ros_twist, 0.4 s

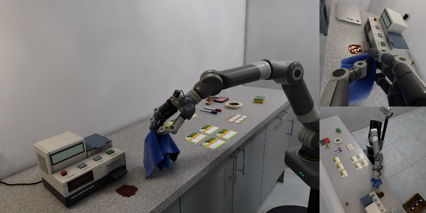R 847 204 193, 81 20 -55, 46 -80 38, 2, tips 0 -13 174, 30 -2 175, 0 12 181, -30 0 176. Camera 848 1053 545, -2 -95 -30, -100 4 -6

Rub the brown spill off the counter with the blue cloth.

twist: {linear: {x: 0.143, y: 0.155, z: -0.045}, angular: {x: 0.08, y: -0.02, z: 0.03}}
gripper: {position: 0.000}
thumb: {thumb_x: 0.000, thumb_y: 0.019, thumb_z: -0.011}
index: {index_x: 0.000, index_y: -0.009, index_z: -0.004}
middle: {middle_x: 0.000, middle_y: -0.009, middle_z: -0.006}
ring: {ring_x: 0.000, ring_y: -0.009, ring_z: -0.003}
